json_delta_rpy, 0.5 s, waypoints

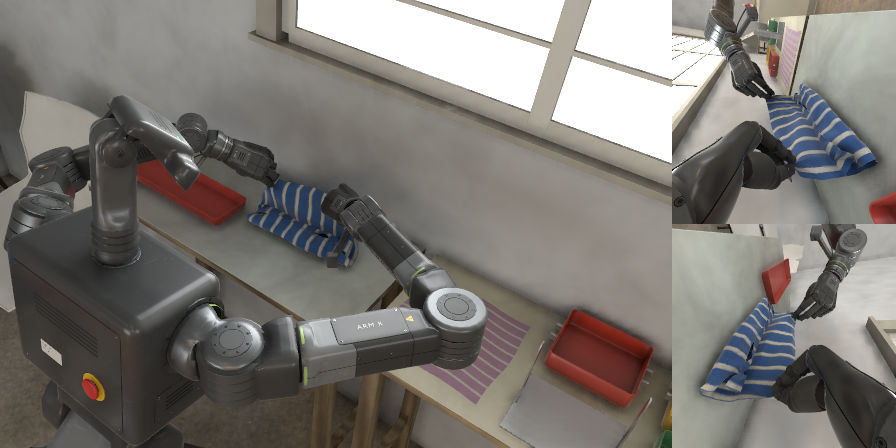R 590 -71 901, 71 3 -71, 5 100 9, 0, tips 15 42 125, 23 45 124, 7 50 126, -10 43 56, -22 42 50. L 590 159 899, 70 -6 -71, -1 100 -10, 0, tips 17 -42 125, 25 -52 126, 6 -47 125, -11 -43 56, -22 -42 50. Base. Camera -319 -608 1757, 65 41 -64, 58 -81 7

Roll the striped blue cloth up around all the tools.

{"right": {"position": {"x": -6.7, "y": 2.6, "z": 2.0}, "rotation": {"roll": 0.0, "pitch": -1.4, "yaw": 0.0}, "thumb": {"thumb_x": 0.2, "thumb_y": 10.1, "thumb_z": -3.4}, "index": {"index_x": -1.1, "index_y": -3.0, "index_z": -1.5}, "middle": {"middle_x": -1.2, "middle_y": -7.8, "middle_z": -4.1}, "ring": {"ring_x": 0.1, "ring_y": -0.4, "ring_z": 0.1}, "little": {"little_x": 0.5, "little_y": -0.3, "little_z": 0.3}}, "left": {"position": {"x": -7.2, "y": -0.2, "z": 2.0}, "rotation": {"roll": 0.2, "pitch": -0.2, "yaw": 0.0}, "thumb": {"thumb_x": -0.8, "thumb_y": -12.1, "thumb_z": -4.1}, "index": {"index_x": -3.1, "index_y": 9.4, "index_z": -3.6}, "middle": {"middle_x": -0.4, "middle_y": 4.8, "middle_z": -2.9}, "ring": {"ring_x": 0.7, "ring_y": -0.4, "ring_z": -0.5}, "little": {"little_x": 0.4, "little_y": 0.0, "little_z": -0.1}}, "base": {"forward": -0.1, "left": -0.2, "turn_left": -0.1}}
